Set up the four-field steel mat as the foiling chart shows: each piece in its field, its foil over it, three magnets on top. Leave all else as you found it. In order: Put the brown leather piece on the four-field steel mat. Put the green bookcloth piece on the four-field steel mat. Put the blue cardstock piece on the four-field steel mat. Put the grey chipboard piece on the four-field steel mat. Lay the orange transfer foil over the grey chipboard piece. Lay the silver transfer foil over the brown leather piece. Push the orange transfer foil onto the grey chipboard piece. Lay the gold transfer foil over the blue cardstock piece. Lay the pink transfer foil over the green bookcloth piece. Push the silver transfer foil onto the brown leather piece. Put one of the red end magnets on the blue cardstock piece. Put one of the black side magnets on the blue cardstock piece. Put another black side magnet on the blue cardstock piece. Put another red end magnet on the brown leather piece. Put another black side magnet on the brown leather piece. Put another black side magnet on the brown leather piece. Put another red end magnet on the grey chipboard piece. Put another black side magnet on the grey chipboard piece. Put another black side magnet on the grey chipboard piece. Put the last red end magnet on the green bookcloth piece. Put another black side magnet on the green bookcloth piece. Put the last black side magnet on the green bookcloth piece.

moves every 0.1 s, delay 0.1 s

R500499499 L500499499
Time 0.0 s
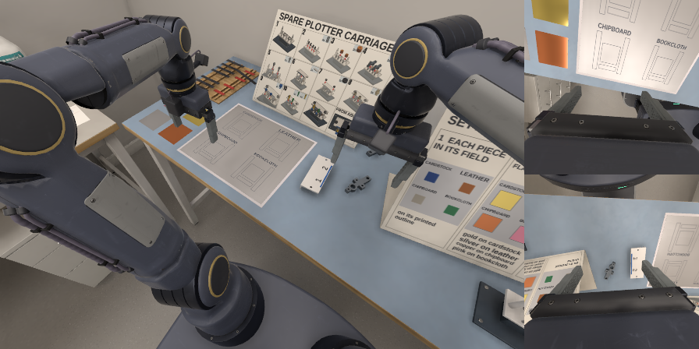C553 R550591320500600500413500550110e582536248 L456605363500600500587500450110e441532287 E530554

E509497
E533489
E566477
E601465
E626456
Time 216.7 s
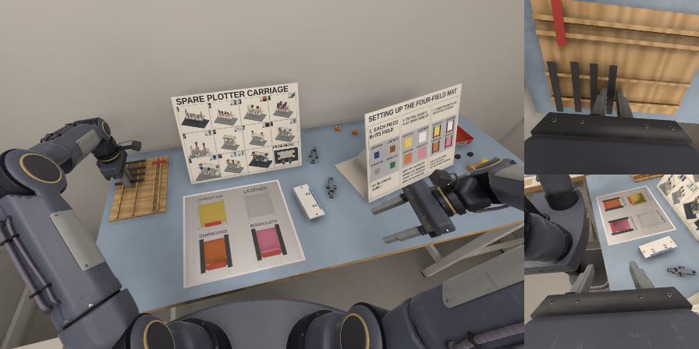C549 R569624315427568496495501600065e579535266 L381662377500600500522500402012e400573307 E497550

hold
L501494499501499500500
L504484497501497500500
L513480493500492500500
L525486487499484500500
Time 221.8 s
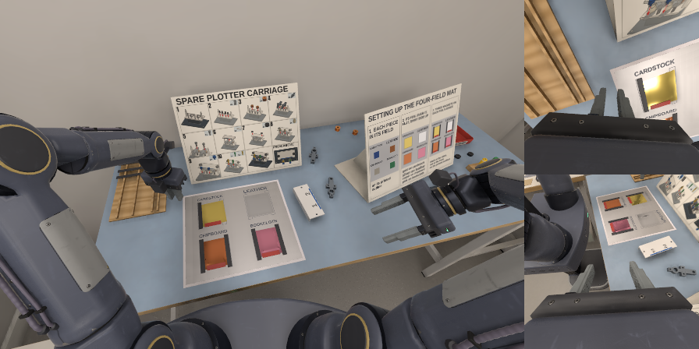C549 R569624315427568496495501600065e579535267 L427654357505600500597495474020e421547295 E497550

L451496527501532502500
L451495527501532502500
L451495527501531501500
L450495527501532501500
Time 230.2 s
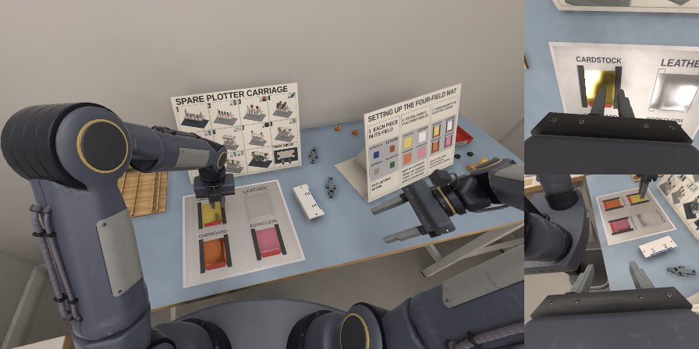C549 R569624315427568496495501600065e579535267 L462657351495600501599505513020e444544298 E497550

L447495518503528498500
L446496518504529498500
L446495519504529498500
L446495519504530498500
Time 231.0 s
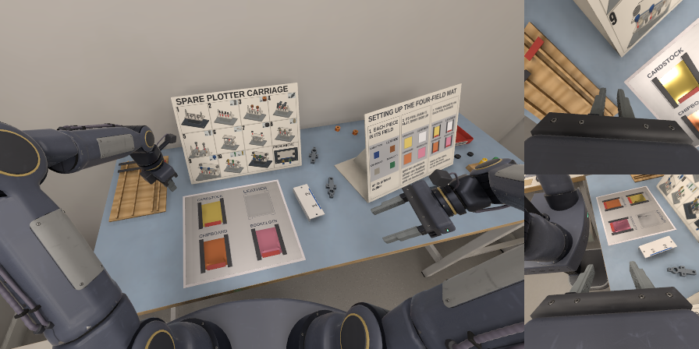C549 R569624315427568496495501600065e579535267 L418653368507599511576502435020e411553296 E497550

L468496543505529498500
L475495551504528498500
L482497552503526498500
L487499548503522499500
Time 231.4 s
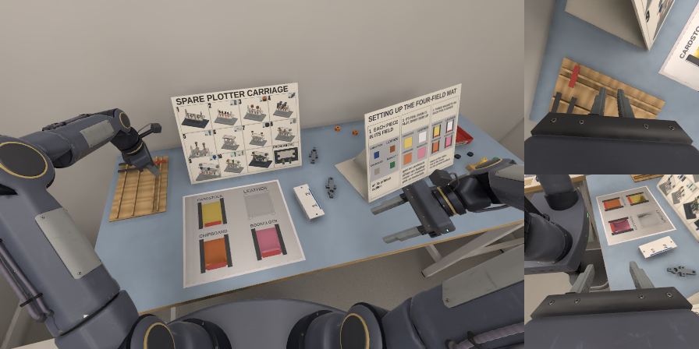C549 R569624315427568496495501600065e579535266 L406651387516598512543504410020e405570308 E497550

L491502538503517499500
L495508526503511500500
L498513512502505500500
L499510505501502500500
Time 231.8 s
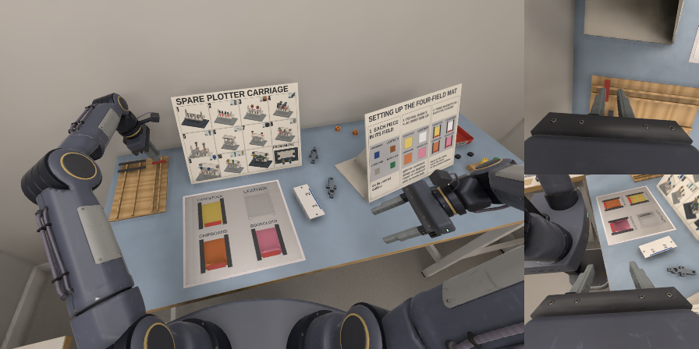C549 R569624315427568496495501600065e579535266 L402654400520597511523506403020e408585318 E497550

hold
L500500500
hold
hold
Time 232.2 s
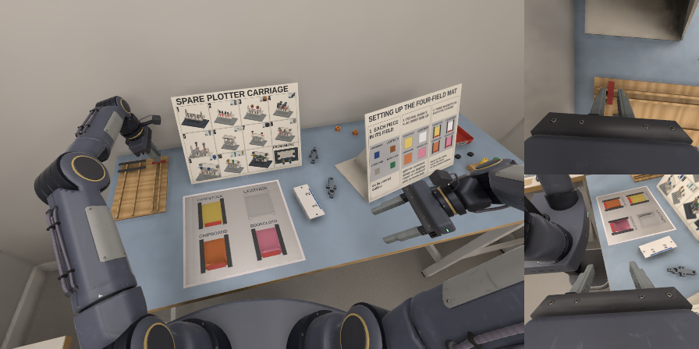C549 R569624315427568496495501600065e579535266 L402656401520597511522506403020e408587319 E497550

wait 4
L501499499
hold
hold
hold
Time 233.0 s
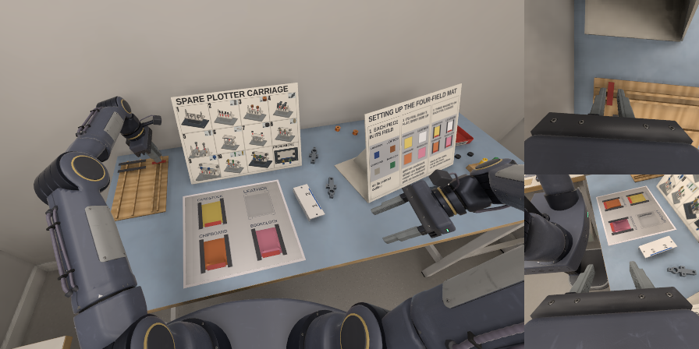C549 R569624315427568496495501600065e579535266 L402656402520597511522507403020e408587319 E497550

L499500499501500496500
L499502499502501492500
L498505499503501490500
L499505499503501489500
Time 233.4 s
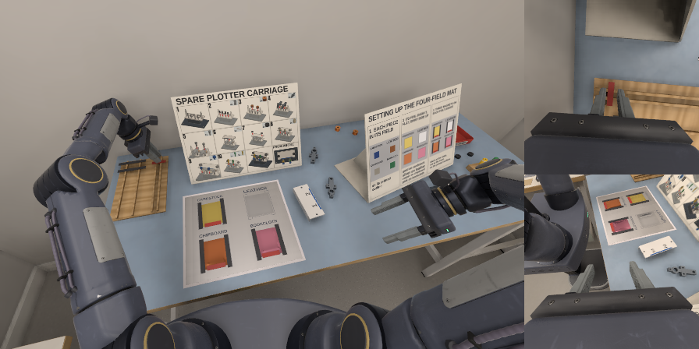C549 R569624315427568496495501600065e579535266 L402657402529595513522507403020e405590319 E497550

L499505499502500490500
L499506499502500492500
L500506499502500495500
L500507499
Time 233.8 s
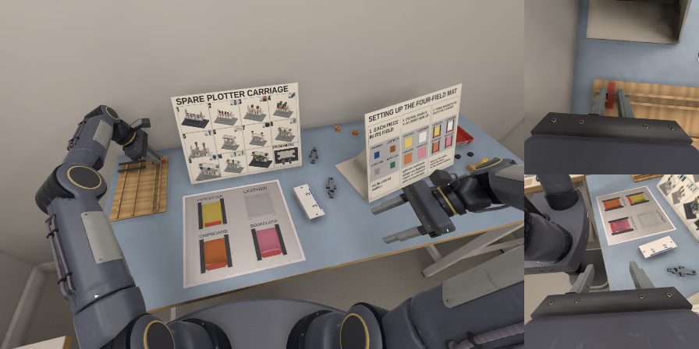C549 R569624315427568496495501600065e579535266 L402659402539591515522507403020e403594318 E497550

L500505499500500499500
L501502499
hold
L501499499
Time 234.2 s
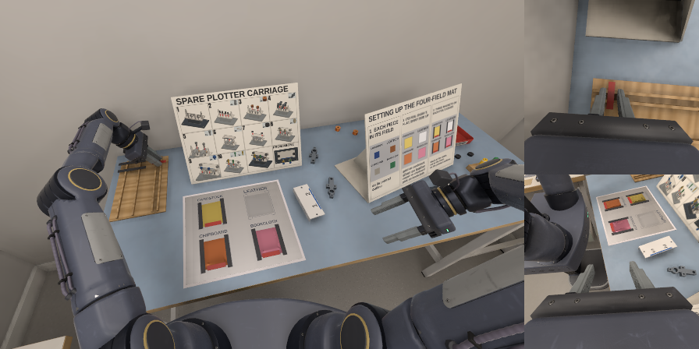C549 R569624315427568496495501600065e579535266 L402661402540590516523507403020e402596319 E497550

hold
hold
L500499499500500500489
hold
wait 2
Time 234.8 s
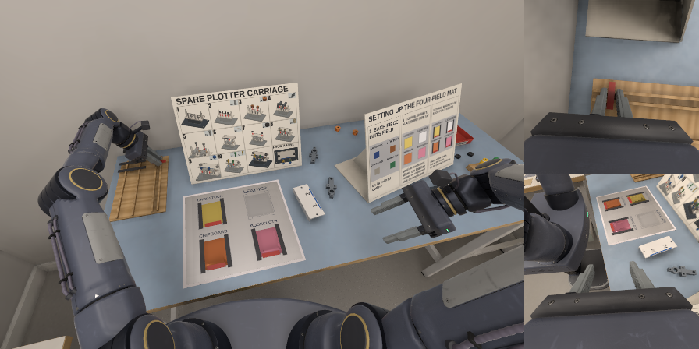C549 R569624315427568496495501600065e579535266 L402661402540590515522507403012e402597319 E497550

L501498498
L502490496
L504482491
L510483481
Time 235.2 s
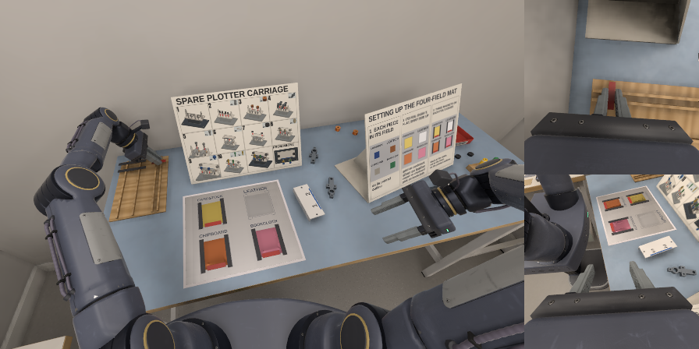C549 R569624315427568496495501600065e579535266 L402658400540590516523507403012e401592317 E497550

L516489471
L522494462
L527496454
L533498450
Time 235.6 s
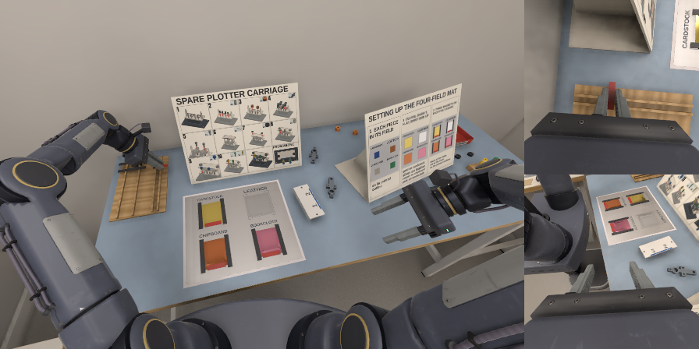C549 R569624315427568496495501600065e579535266 L411655386540590516523507403012e396574304 E497550

L540499449501501500500
L546499454
L553498460
L557498468
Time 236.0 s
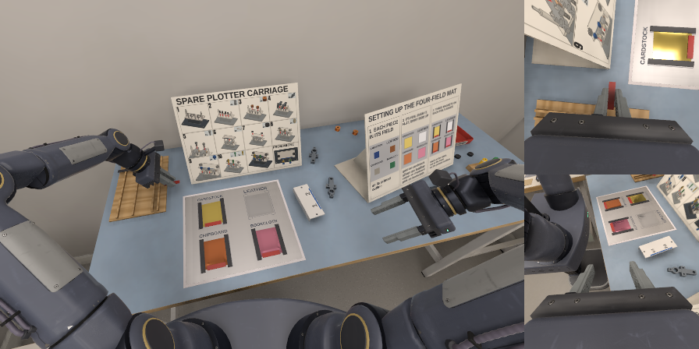C549 R569624315427568496495501600065e579535267 L429654368539590517522509403012e398560292 E497550

L562498475
L563498480500500500500
L565499481
L563499482
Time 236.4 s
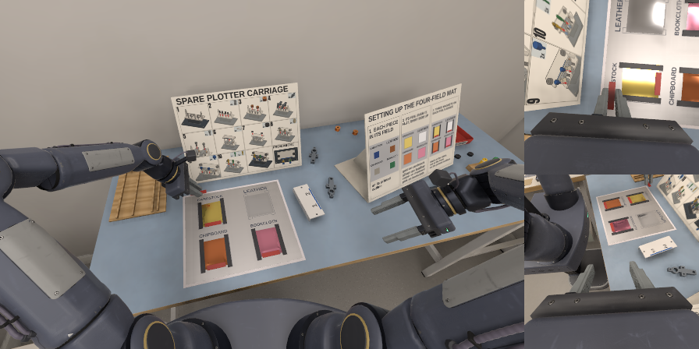C549 R569624315427568496495501600065e579535267 L455654359539590517522509403012e407553292 E497550

L563498482
L563498482
L562498483501500500500
L561499483
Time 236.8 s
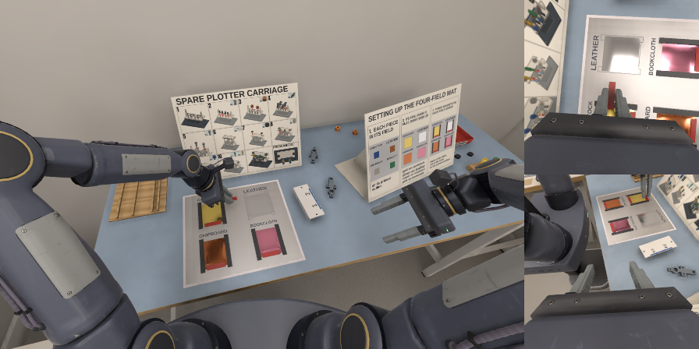C549 R569624315427568496495501600065e579535267 L480654352539590517522509403012e420549297 E497550

L559500483
L547505487
L528512492
L511514496
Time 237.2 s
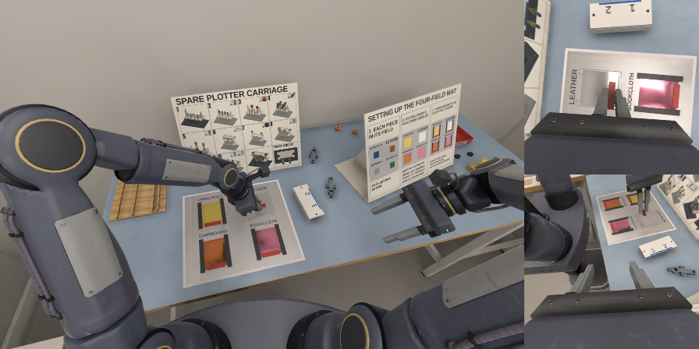C549 R569624315427568496495501600065e579535267 L500656347539590518522509403012e435547301 E497550

L502509498
L500503499
hold
hold
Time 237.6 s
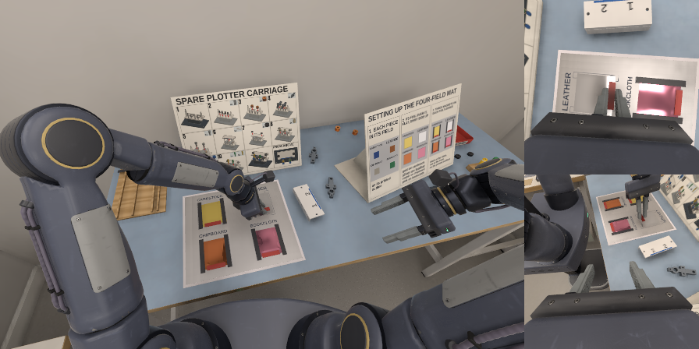C549 R569624315427568496495501600065e579535267 L500659347539590518522509403012e436548303 E497550

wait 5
L498504499
L498509499
L498510499
L499507499
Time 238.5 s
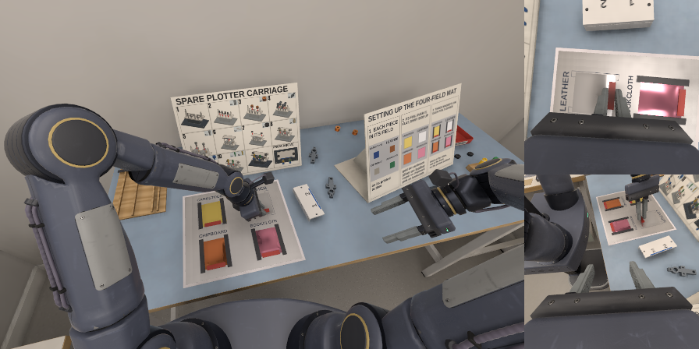C549 R569624315427568496495501600065e579535267 L500662347539590518522509403012e437550304 E497550

L499503499
L499501499
L499500499
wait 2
L500499499500500500508
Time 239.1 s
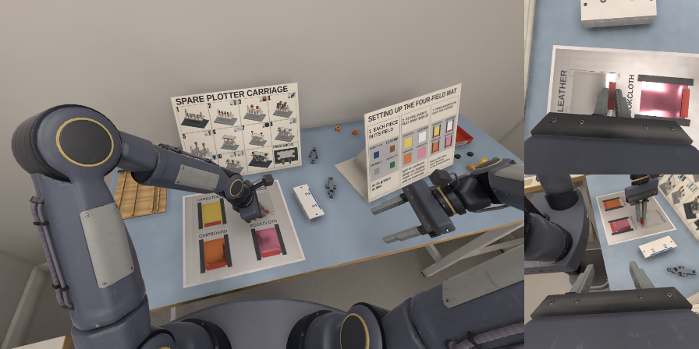C549 R569624315427568496495501600065e579535267 L500663347539590518522509403012e437550305 E497550

hold
hold
hold
L499498499
L497489500
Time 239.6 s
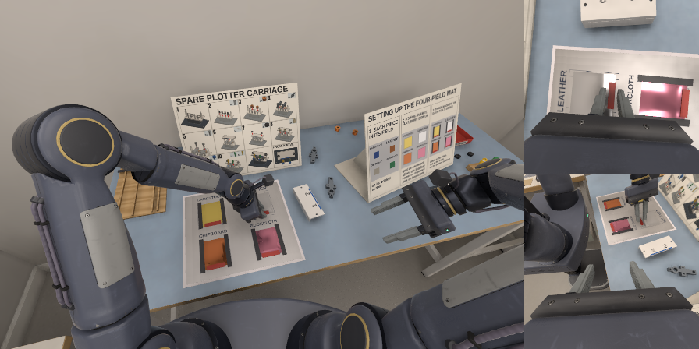C549 R569624315427568496495501600065e579535267 L500663347539590518522509403020e437550305 E497550

L492480501
L479479505500500502500
L464485509500500503500
L449492513500500505500
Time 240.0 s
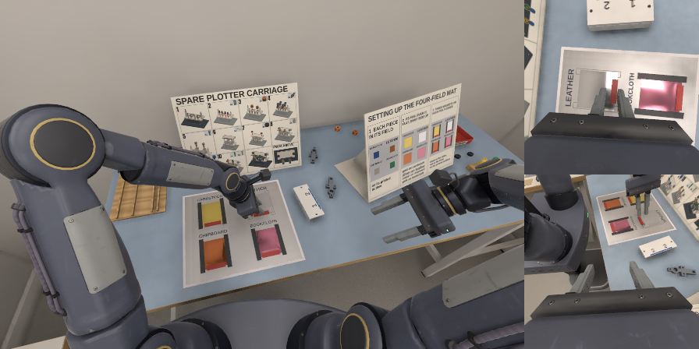C549 R569624315427568496495501600065e579535267 L494656348537591518522510403020e430547300 E497550

L441496515499500506500
L437497516499499506500
L436497517499499506500
L436497517499499506500
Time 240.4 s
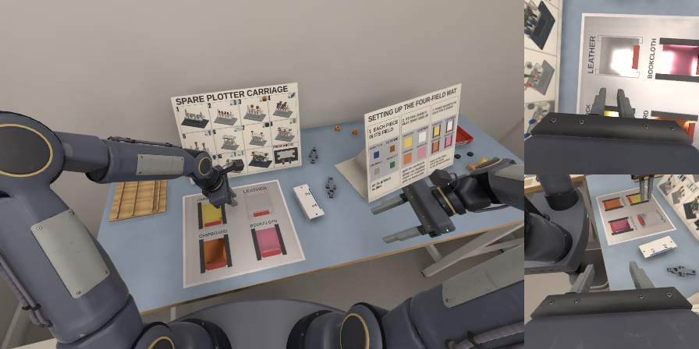C549 R569624315427568496495501600065e579535267 L471654355530594517522510403020e419548295 E497550

L435498518499499507500
L437498518499499507500
L439497519499499507500
L439497520499500506500
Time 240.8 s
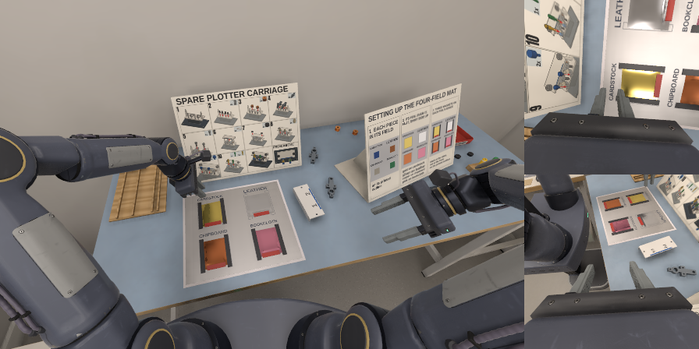C549 R569624315427568496495501600065e579535267 L445653363522596516522511403020e412550294 E497550

L438497522499500506500
L439498523499499506500
L439497524499499507500
L440497525499499507500
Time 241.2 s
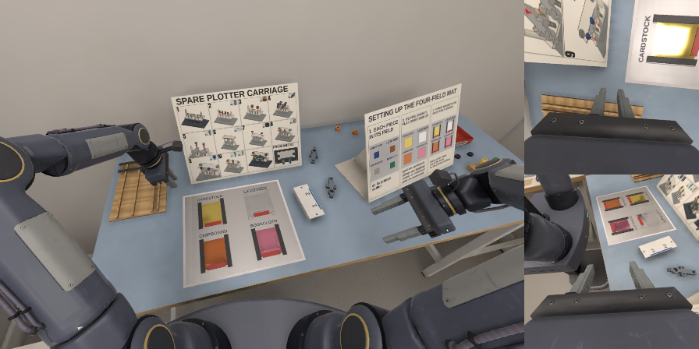C549 R569624315427568496495501600065e579535266 L419653372513598514522511403020e407556297 E497550

L440497526500499507500
L440497526500499507500
L441497525499499506500
L445499524499499506500
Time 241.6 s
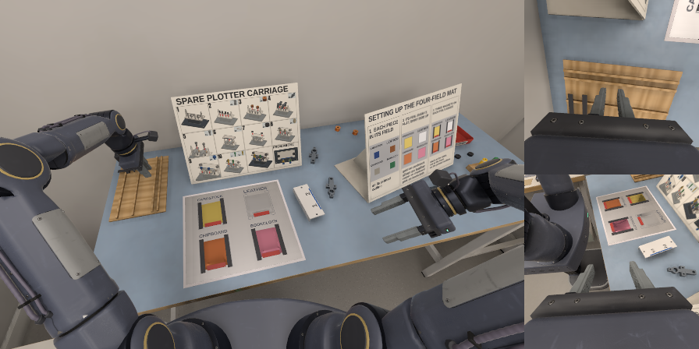C549 R569624315427568496495501600065e579535266 L395651383504599513522511403020e404567305 E497550

L452502521500499506500
L469508515
L483513508
L494511503500500501500
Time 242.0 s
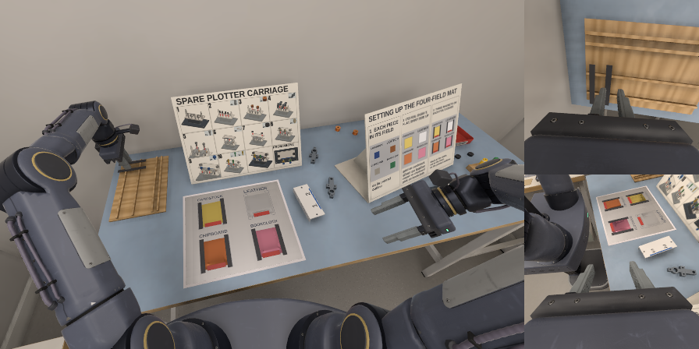C549 R569624315427568496495501600065e579535266 L378654391498599512522512403020e402578311 E497550

L499505501
hold
hold
hold
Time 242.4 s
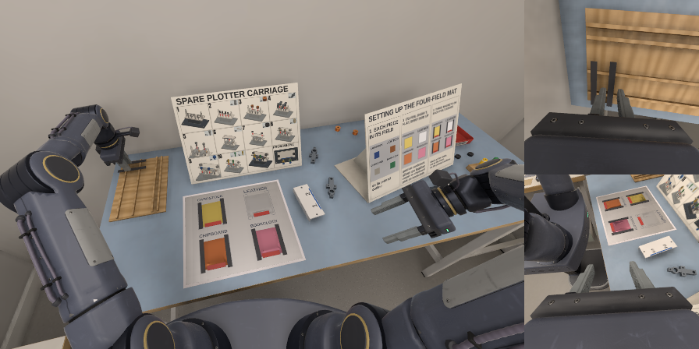C549 R569624315427568496495501600065e579535266 L377656391497599511522512403020e402579312 E497550

hold
hold
L501499499
hold
L501499499
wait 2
L501506500
L501512501
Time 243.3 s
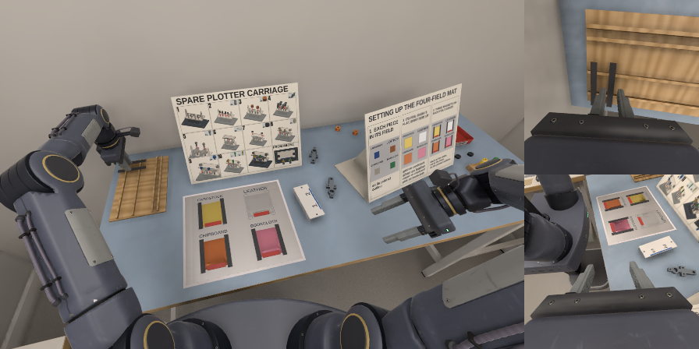C549 R569624315427568496495501600065e579535266 L377657392497599512522512403020e402579312 E497550

L501514501
L500510501
L500505500
L500502499
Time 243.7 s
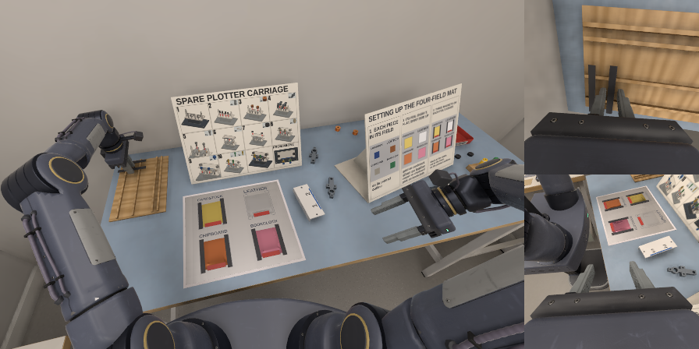C549 R569624315427568496495501600065e579535266 L377661392497599511522512403020e402582313 E497550

hold
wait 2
L500499500500501500489
hold
L501499499
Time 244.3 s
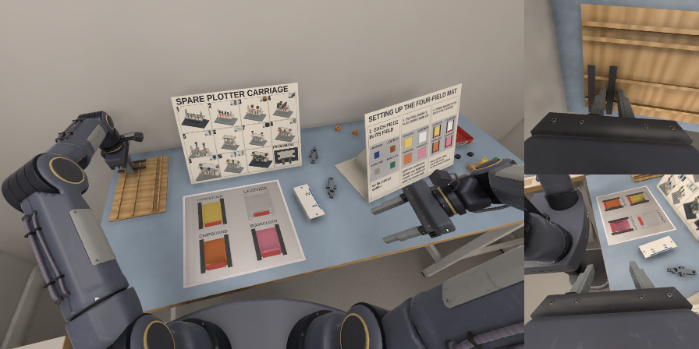C549 R569624315427568496495501600065e579535266 L377662392498599511521512403020e402583314 E497550

hold
hold
hold
L501494497501499500500
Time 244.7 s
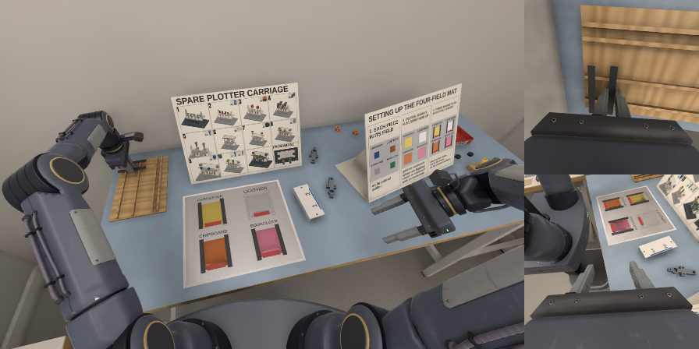C549 R569624315427568496495501600065e579535266 L378662392498599511521512403012e402582314 E497550

L504485495501498500500
L512481488500494500500
L525486479499489499500
L538492469499483498500
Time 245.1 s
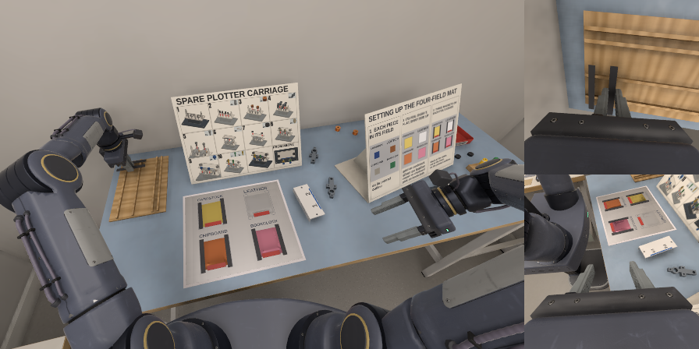C549 R569624315427568496495501600065e579535266 L381657389497599512527512405012e404573309 E497550

L547496462499479498500
L552497458499476498500
L553498458498475498500
L554499459498475498500
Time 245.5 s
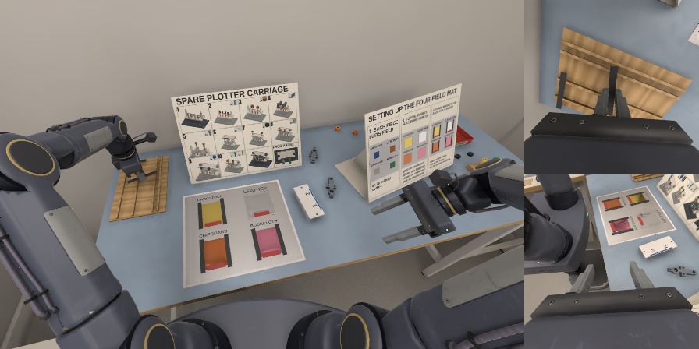C549 R569624315427568496495501600065e579535266 L400655374496599510555510417012e411556300 E497550

L556499462498475498500
L558498467498475498500
L560498472498475497500
L563499477499474497500
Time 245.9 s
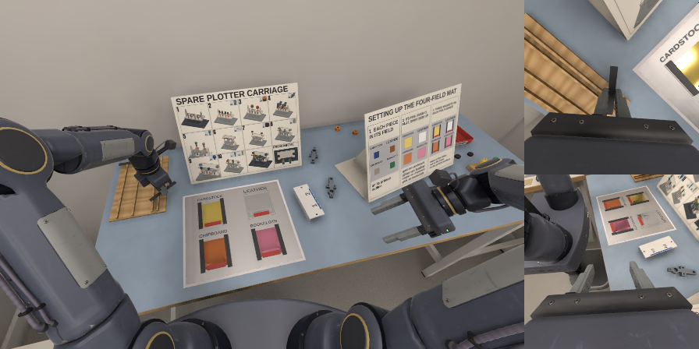C549 R569624315427568496495501600065e579535267 L423655360496600506581507442012e422547295 E497550

L564499484499474498500e535491502
L566498490498474498500e539495507
L568498495498475498500
L567498498499475498500
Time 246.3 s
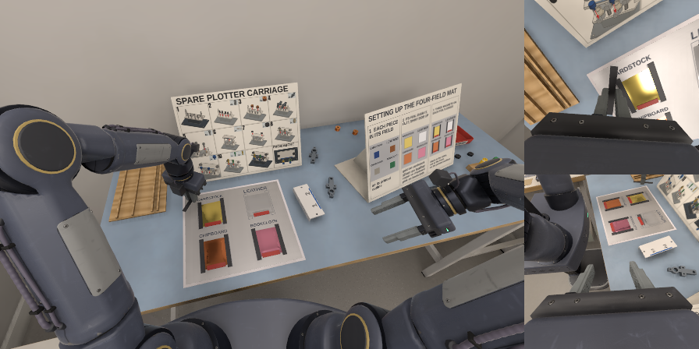C549 R569624315427568496495501600065e579535266 L446654354497600504595504470012e433544295 E497550

L566499499499475498500
L565499499499476497500
L559501499499478497500
L546505500499483498500
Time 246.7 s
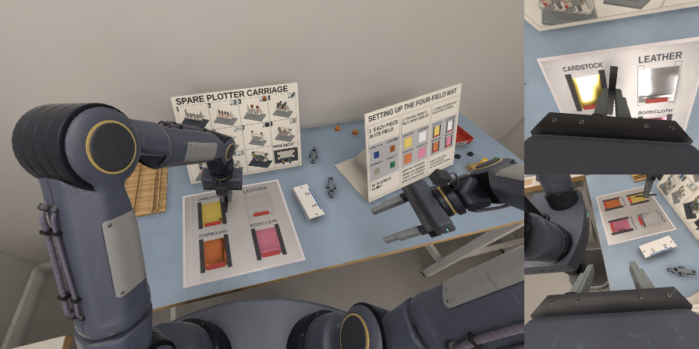C549 R569624315427568496495501600065e579535266 L477654354499600501600501509012e453545300 E497550

L526513500500490499500
L511515499500495499500
L502509499
hold
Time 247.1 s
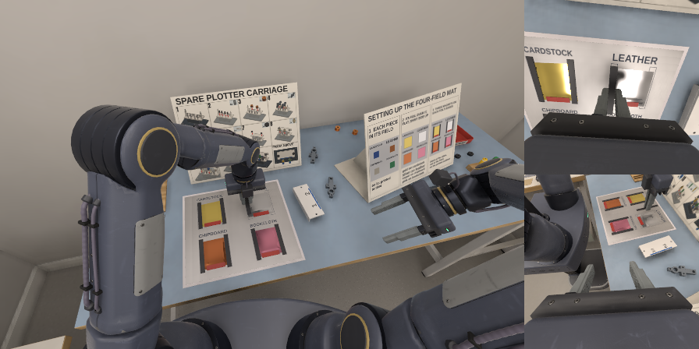C549 R569624315427568496495501600065e579535266 L487659354500600500597500522012e459548303 E497550

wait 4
L499500499
hold
L498500499
hold
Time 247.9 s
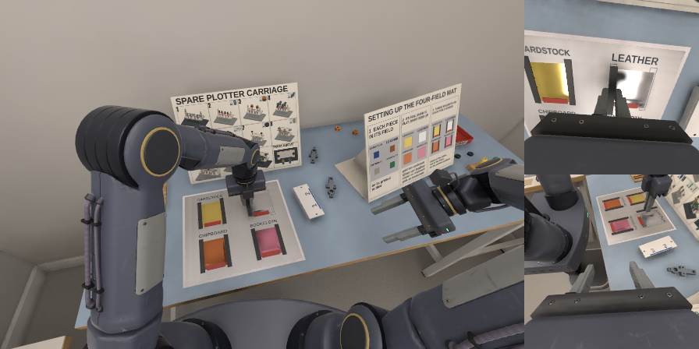C549 R569624315427568496495501600065e579535266 L487659354500600500597500522012e459548303 E497550

hold
hold
L499504499
L499508499
L499509499
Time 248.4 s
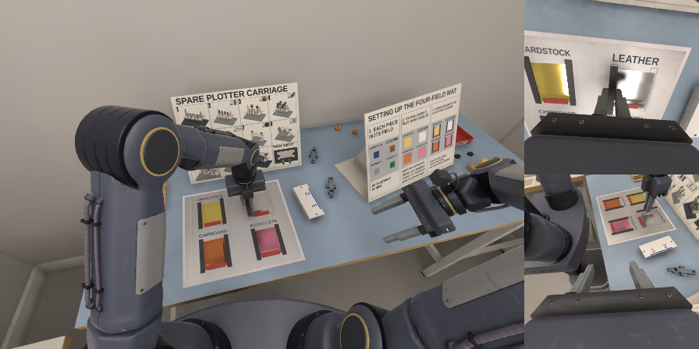C549 R569624315427568496495501600065e579535266 L487660354500600500597500522012e459549303 E497550

L499507499
L499504499
hold
hold
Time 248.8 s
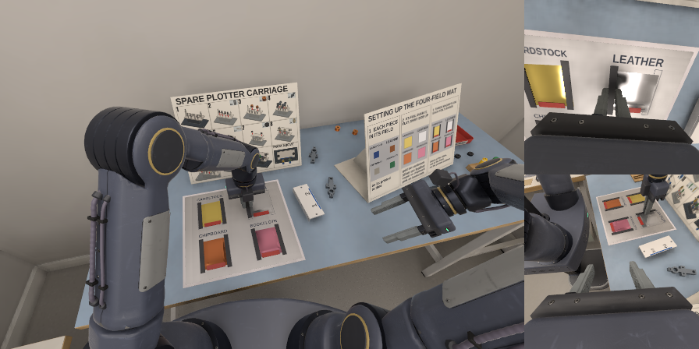C549 R569624315427568496495501600065e579535266 L487663354500600500597500522012e460550305 E497550

hold
L499500499500500500508
hold
hold
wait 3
